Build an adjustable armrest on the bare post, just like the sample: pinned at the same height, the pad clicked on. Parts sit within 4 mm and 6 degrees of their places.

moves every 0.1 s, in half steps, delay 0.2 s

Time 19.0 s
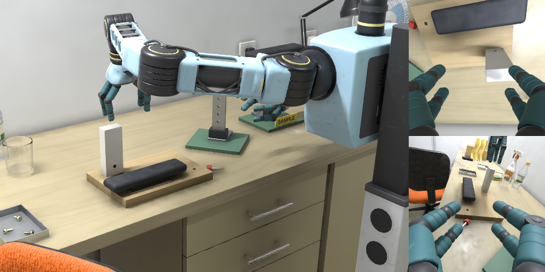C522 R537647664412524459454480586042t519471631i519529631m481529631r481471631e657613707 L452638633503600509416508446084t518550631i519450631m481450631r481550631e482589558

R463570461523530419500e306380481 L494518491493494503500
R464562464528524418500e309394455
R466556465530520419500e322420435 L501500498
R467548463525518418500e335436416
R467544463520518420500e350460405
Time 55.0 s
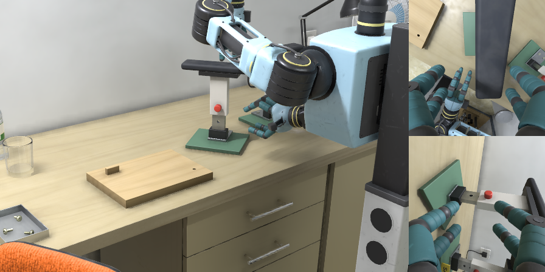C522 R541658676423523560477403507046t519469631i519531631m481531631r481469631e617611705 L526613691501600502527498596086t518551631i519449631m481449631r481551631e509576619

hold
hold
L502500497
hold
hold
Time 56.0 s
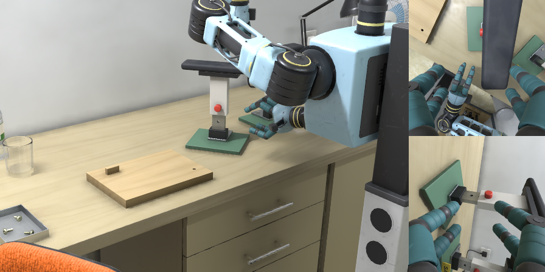C522 R541658676423523560477403507046t519469631i519531631m481531631r481469631e617612705 L529611688502600501527498596086t518552631i519449631m481449631r481551631e507574616

done
